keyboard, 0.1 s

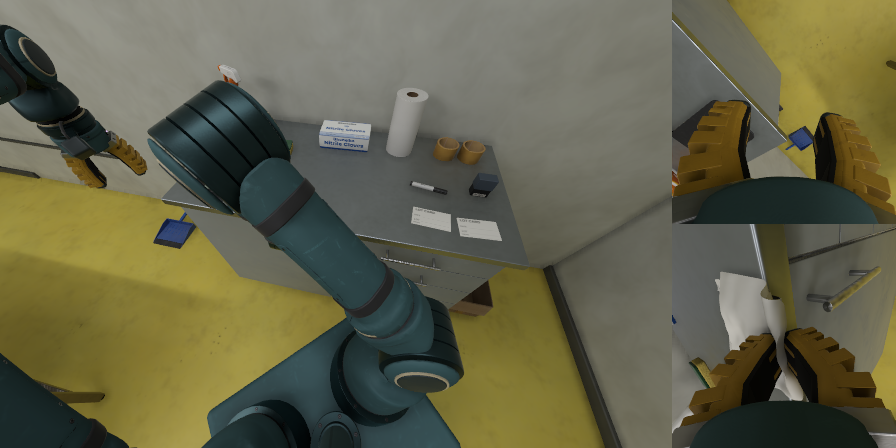R -92 598 428, 14 74 66, -16 67 -72, 1. L -444 309 359, 0 100 0, -84 0 -54, 51. Camera 606, 0 80 60, 100 0 0

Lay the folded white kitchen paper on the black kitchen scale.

R> d1 r9 w1 i2 l1 L> x2
